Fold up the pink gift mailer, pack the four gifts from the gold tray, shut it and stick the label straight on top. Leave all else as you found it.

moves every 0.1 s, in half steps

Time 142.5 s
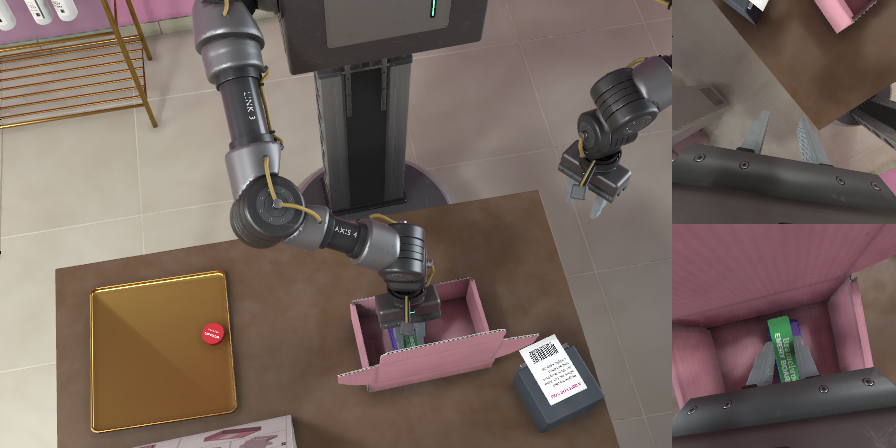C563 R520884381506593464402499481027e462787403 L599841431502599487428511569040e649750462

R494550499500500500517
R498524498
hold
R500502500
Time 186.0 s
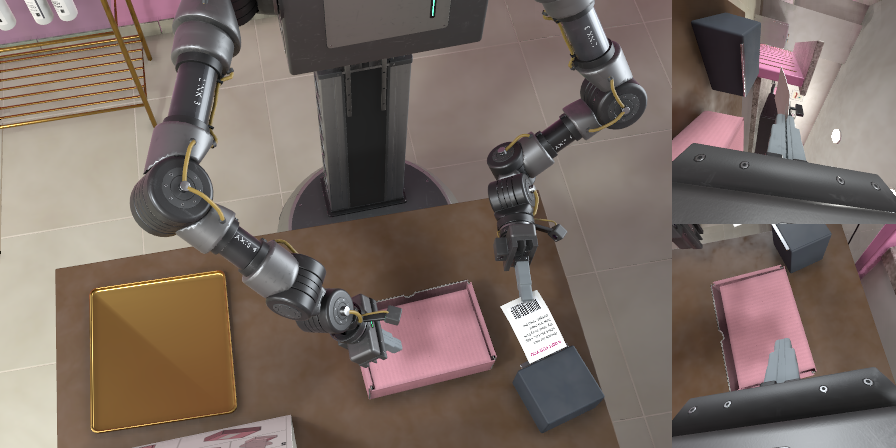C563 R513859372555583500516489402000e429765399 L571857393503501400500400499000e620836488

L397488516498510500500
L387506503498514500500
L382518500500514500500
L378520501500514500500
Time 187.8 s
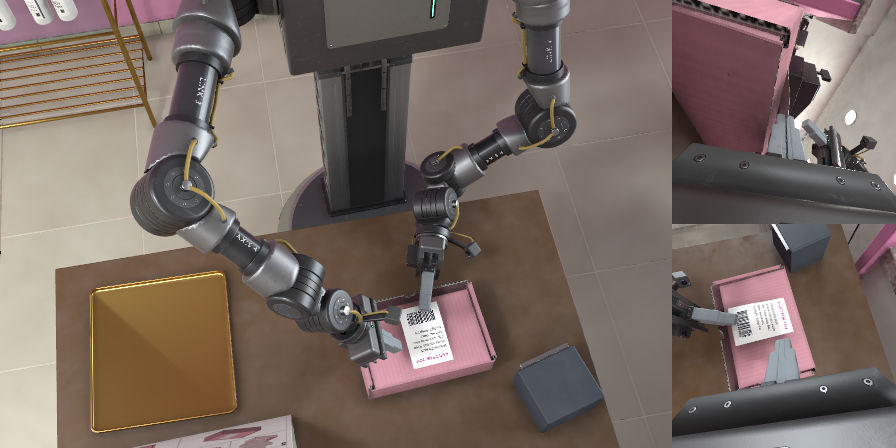C563 R513859372555583500516489402000e430764398 L527873394485507401502400493000e590847486

L500500502
hold
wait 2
R530520495
R561538487
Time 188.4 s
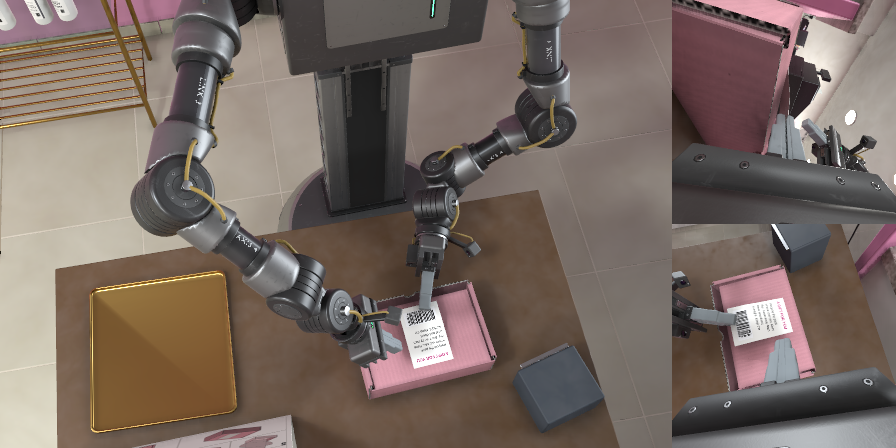C563 R514860372555583500516489402000e431765398 L527873395485507401502400493000e590847486

R581550486 L502500500
R578548484
R561546491
R540542495
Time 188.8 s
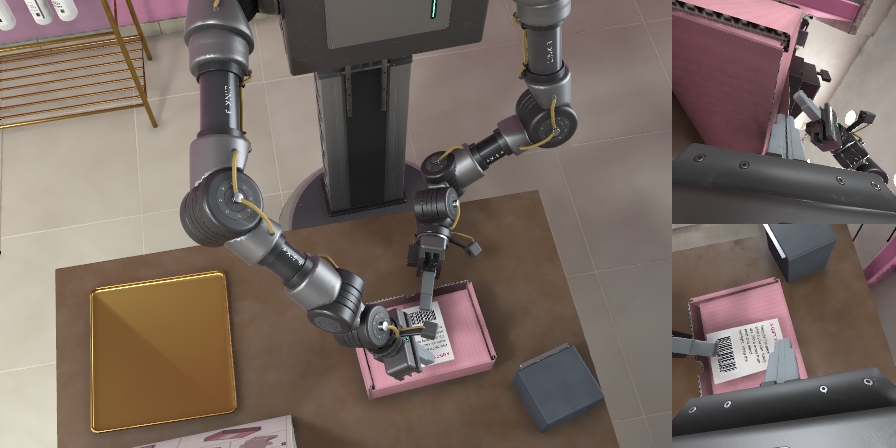C563 R529870369555583500516490402000e448775399 L527873395485507401502400493000e590847486

R518538497
R506534499 L498500500500500500514
R500522500 L500500500500500500508
L500498500
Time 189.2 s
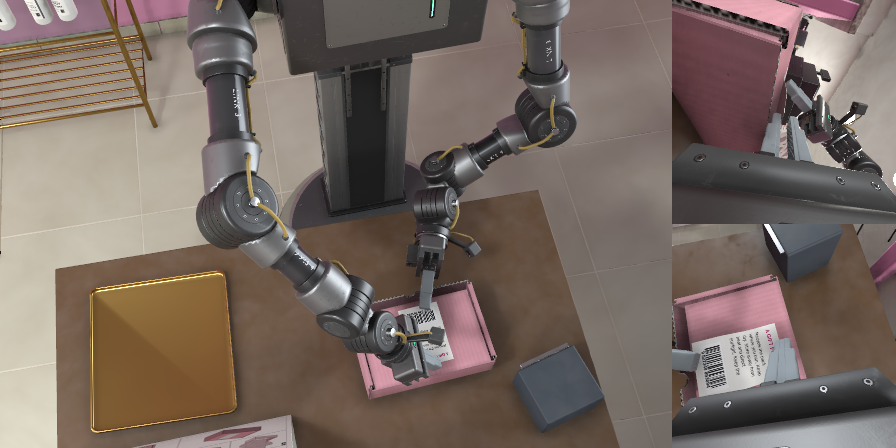C563 R532875369556583500516489402000e452780400 L527873395485507401502400493014e590847486

hold
hold
hold
L500500502
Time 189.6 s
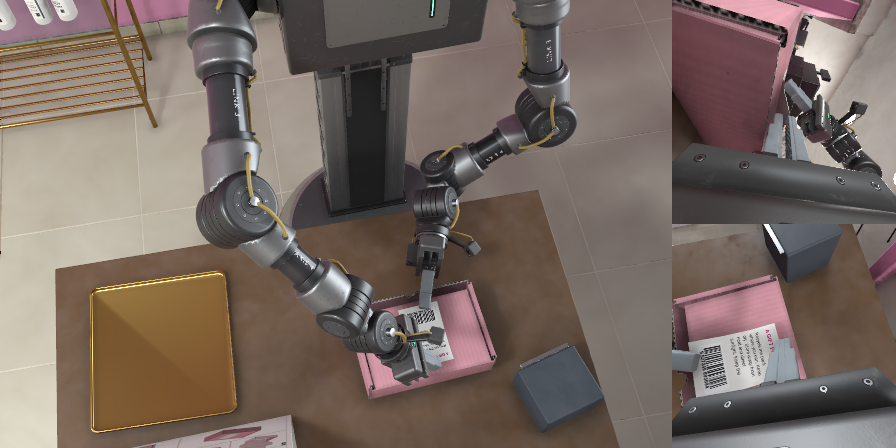C563 R532875369556583500516489402000e451780400 L527873395485507401502400493007e590847486

L502500514
L503500528
L501500540498500498500
R500510500 L494500546494500499500
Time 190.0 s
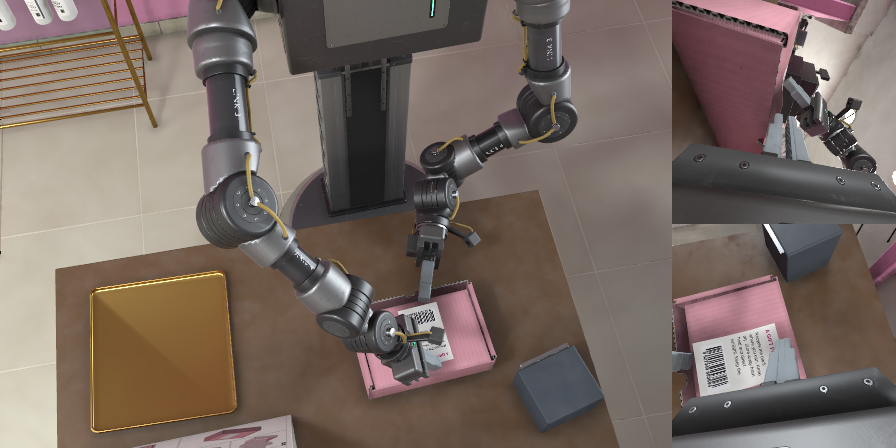C563 R532875369556583500516489402000e451780400 L527873401485506401501400494007e591848489

L485500551489500498500e484510527
L476502551489500498540e474512535
L478502534491500497540e475512529
L482502515496500501540
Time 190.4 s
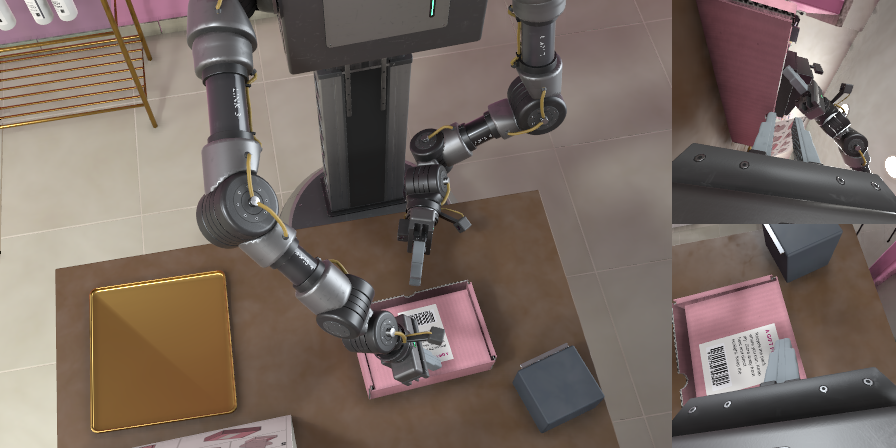C563 R532875369556583500516489402000e452780400 L523873410485500401500400500031e587850495

L490500500498500500529
L495500495
L500500488
L505500481
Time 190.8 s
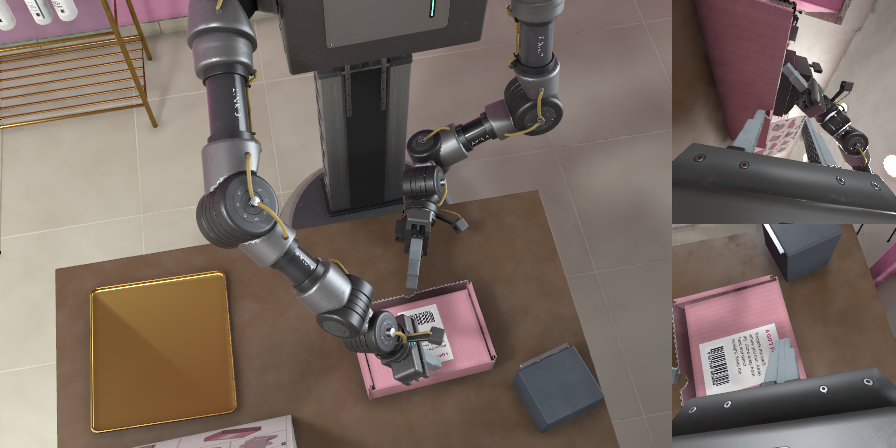C563 R532875369556583500516489402000e452780400 L522872409485499401500400501052e585850495

L506500479
L504502479
L503502483
L504502485
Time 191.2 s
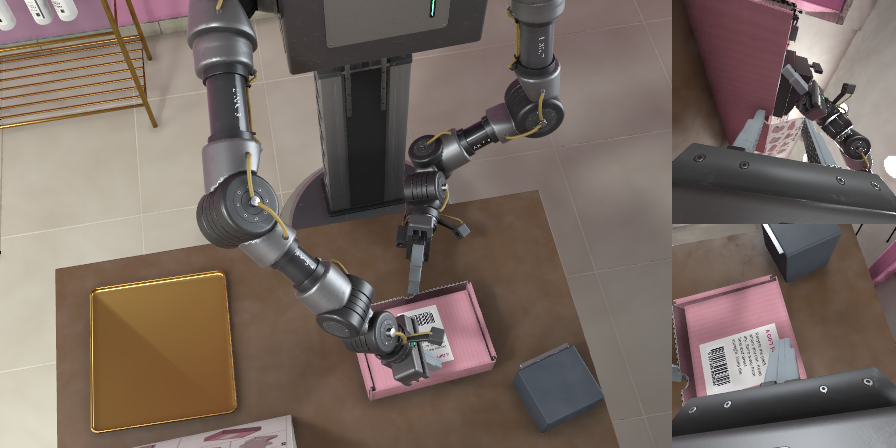C563 R532875369556583499516489402000e452780400 L522873406485500401500400500052e585850494

hold
hold
hold
R499510504
R497510509
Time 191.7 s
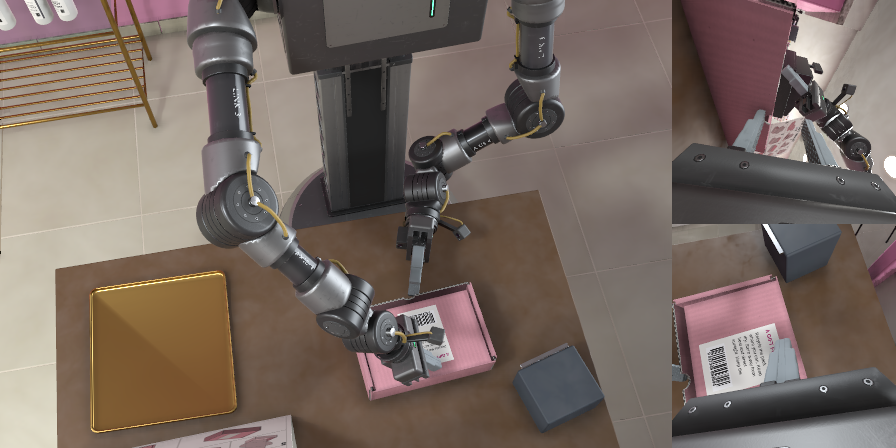C563 R532875369556583499515488402000e452780400 L523873405485500401500400500052e586850493

R495510517
R492508534502498502500
R488508549
R486508557
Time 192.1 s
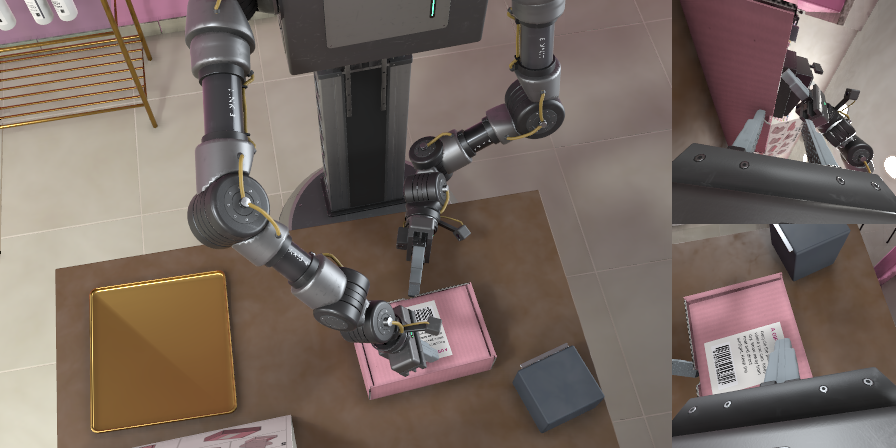C563 R530875374556583499516488402000e448779399 L523873405485500401500400500052e586850493

R486510559
R488508559
R488506559 L501500496
R486506561
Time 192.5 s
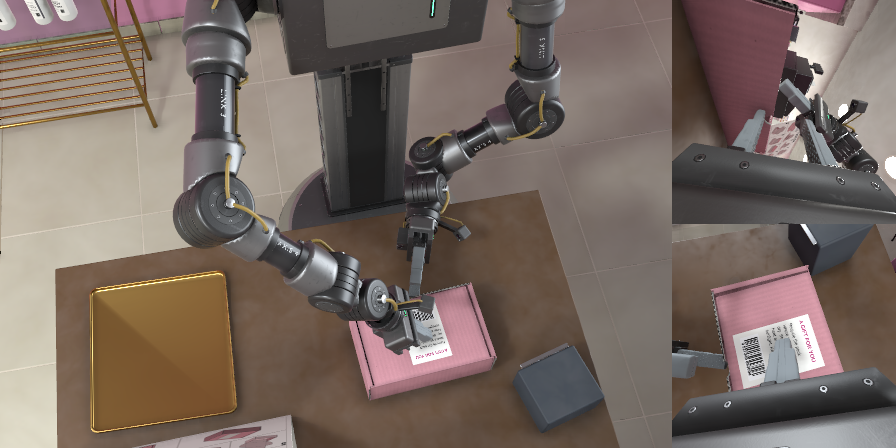C563 R528876384556583499516489402000e443778399 L523873405485500401500400500052e586850493

R486506557
R487506555
R488506551 L500500498500500500500
R494506534
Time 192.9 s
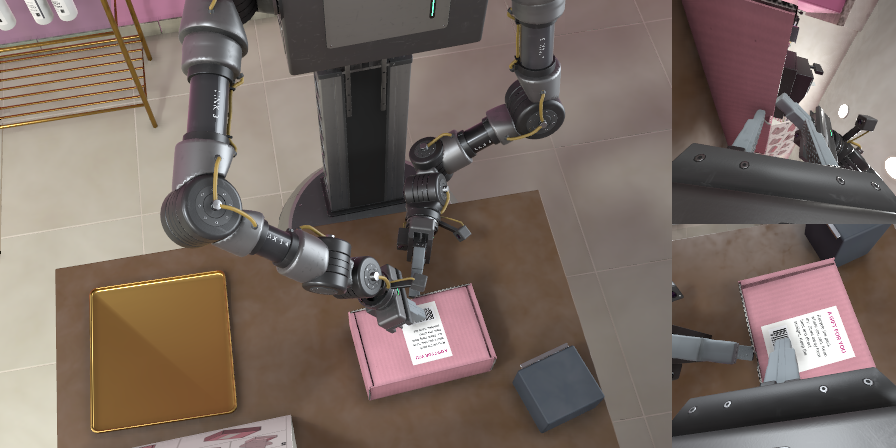C563 R525876394556583499516488402000e438779399 L523873405485500401500400500052e586850493

R497504517
hold
R499504504
hold
R498484500 L510496508
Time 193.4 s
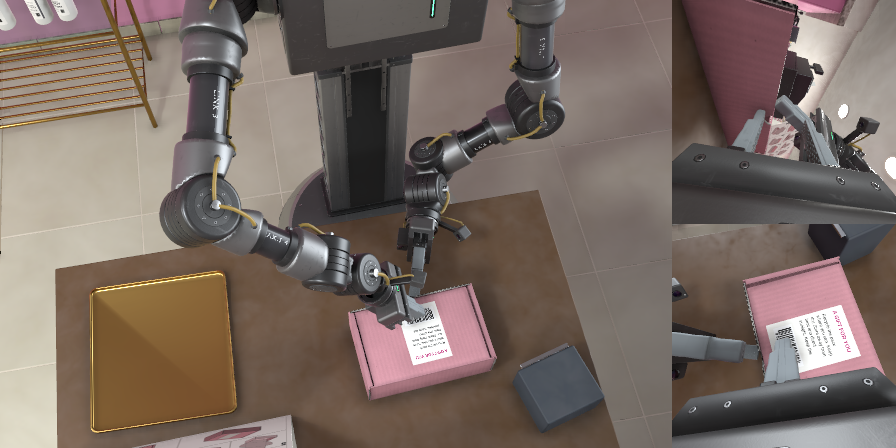C563 R525876395556583500516489402000e438779400 L523873405485500401500400500053e586850493

R494448499 L527486530
R478422490500500500515 L548478544500500500505
R449430485 L562470542
R423450479500500500530 L572468528500500500504e575486536
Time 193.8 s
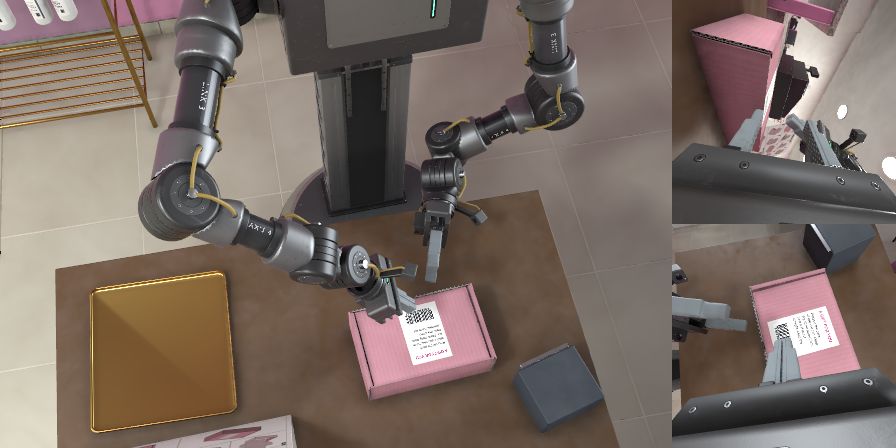C563 R519864393555583500516489402008e431770399 L533868412485500401500400500057e595849497

R412460475 L574468516
R410460471500500500530 L579468511
R412458471e426454519 L583468508498500500500
R414458472500500500516 L583470510498500500504
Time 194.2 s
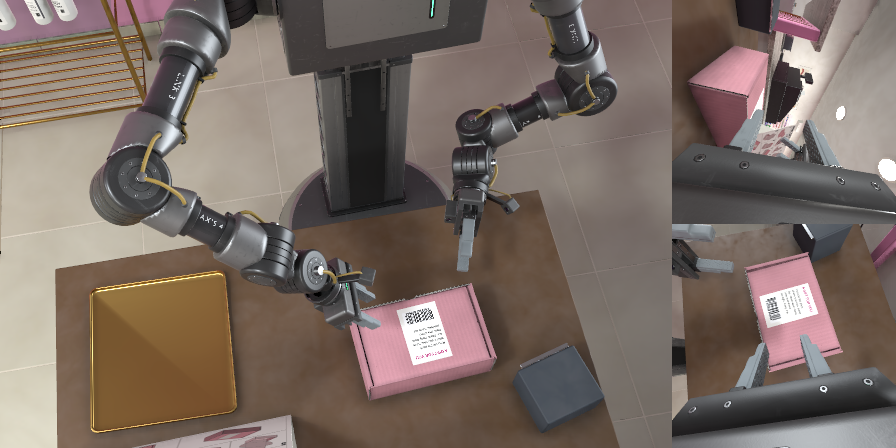C563 R501855387555583499516489402052e415762402 L548862414485501401500400499056e611844503

R414458472e424468529 L583470512
R429468478e434488528 L565476511
R461484486e466498516 L534486506
Re490504504
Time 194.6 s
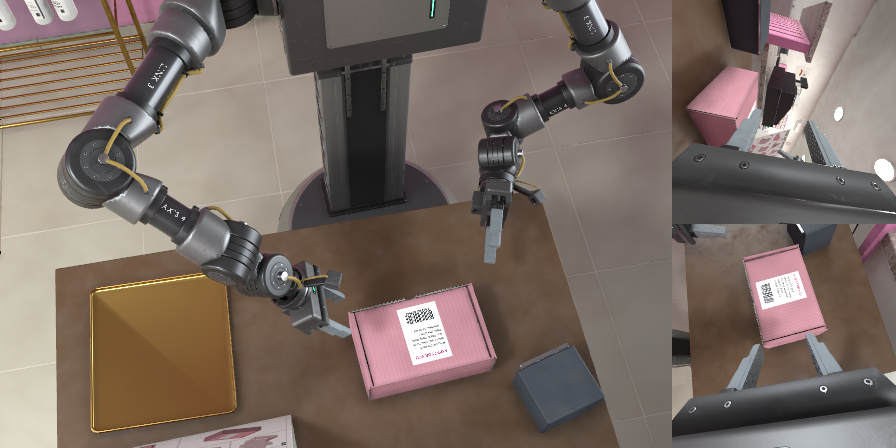C563 R490850384556583499516489402060e403758407 L559858416485500401500400500060e623839505

hold
hold
hold
hold
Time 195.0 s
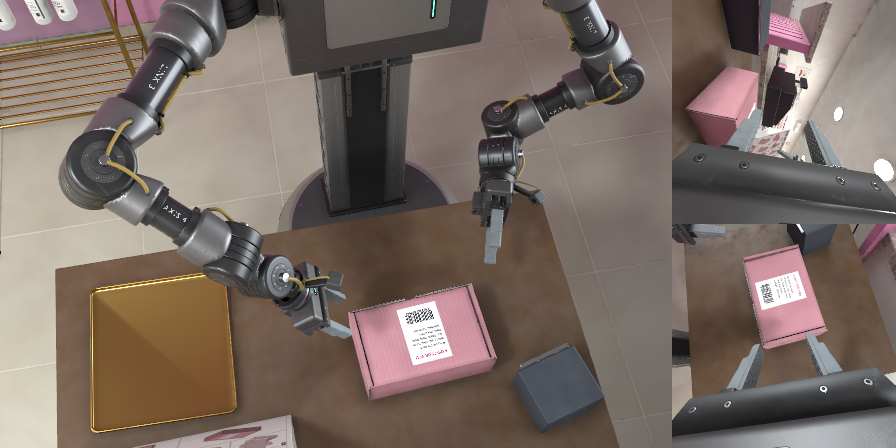C563 R490850384556583500516489402060e403759407 L559858416485500401500400500060e623839505

hold
hold
hold
hold
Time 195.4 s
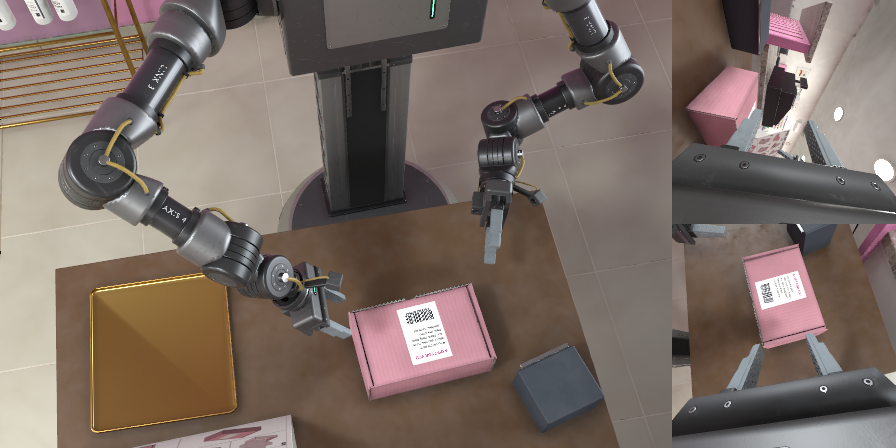C563 R490850384556583500516489402060e403759407 L559858416485500401500400500060e623839505

hold
R498498502
R499498504
R498498502
hold
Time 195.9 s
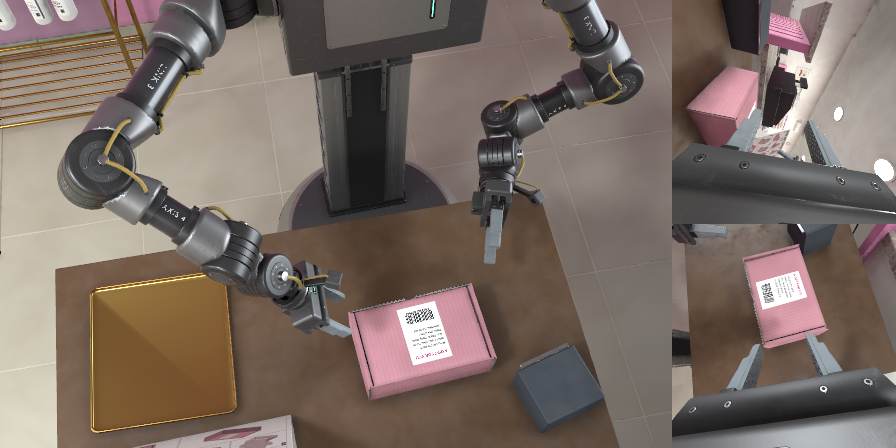C563 R490850384556583499516489402060e403758407 L559858416485500401500400500060e623839505

hold
hold
hold
hold
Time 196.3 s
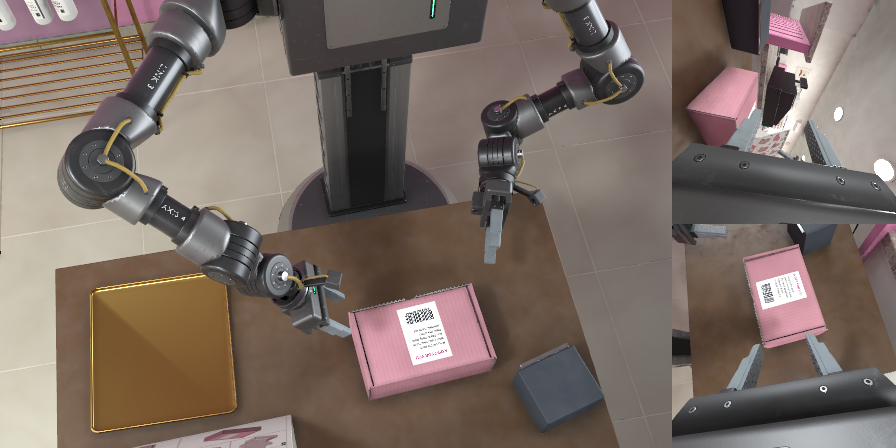C563 R490850384556583499516489402060e403758407 L559858416485500401500400500060e623839505

hold
hold
hold
hold
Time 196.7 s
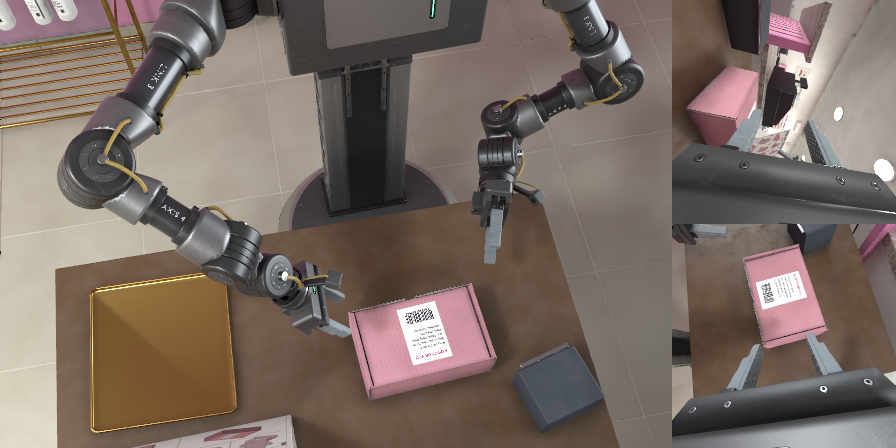C563 R490850384556583499516489402060e403758407 L559858416485500401500400500060e623839505

done
